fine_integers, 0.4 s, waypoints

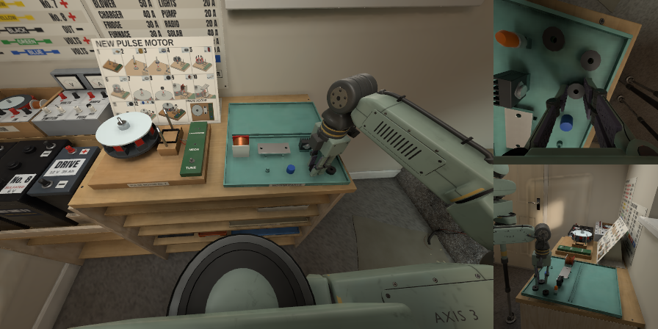R 559 -240 28, 0 0 -100, -98 -22 0, 27. Base. Head -3 52. Camera 231 -4 467, 62 -4 -78, -6 -100 0
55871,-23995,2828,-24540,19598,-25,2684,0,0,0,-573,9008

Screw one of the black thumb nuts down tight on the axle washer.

56143,-22455,7455,-25207,18728,-39,1751,-4,-15,0,-546,8987
